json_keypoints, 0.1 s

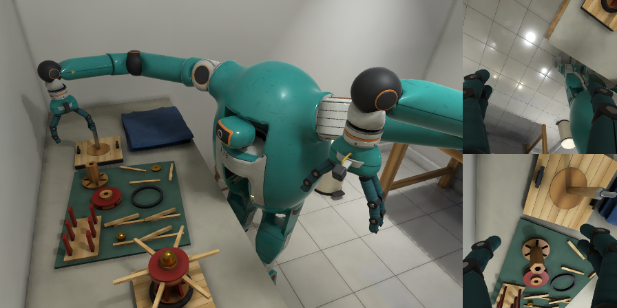R 373 -582 163, -8 5 -100, -99 11 9, 106, tips 0 -62 146, 12 61 147, -12 60 147. L 271 368 367, 0 0 -100, 0 -100 0, 126, tips 0 75 145, 12 -74 147, -12 -74 147. Base. Camera 769 502 792, -63 -53 -57, -66 75 4
{"right": {"points": [383.4, -587.9, 282.2, 435.4, -589.2, 157.2, 311.1, -575.1, 168.4], "thumb": [0.0, -62.4, 145.9], "index": [11.5, 60.8, 147.0], "middle": [-11.5, 59.9, 146.8]}, "left": {"points": [270.7, 368.3, 486.6, 270.9, 295.2, 366.6, 270.7, 441.3, 366.5], "thumb": [0.0, 75.2, 145.4], "index": [11.5, -74.0, 146.6], "middle": [-11.5, -74.0, 146.6]}, "base": [0.0, 0.0, 0.000]}

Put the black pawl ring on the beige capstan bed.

{"right": {"points": [391.8, -529.4, 274.3, 437.7, -514.5, 151.4, 329.4, -532.9, 158.1], "thumb": [0.0, -56.9, 145.9], "index": [11.5, 49.8, 147.0], "middle": [-11.5, 47.9, 146.8]}, "left": {"points": [270.7, 368.1, 486.6, 270.9, 295.0, 366.7, 270.8, 441.1, 366.6]}, "base": [0.0, 0.1, 0.000]}
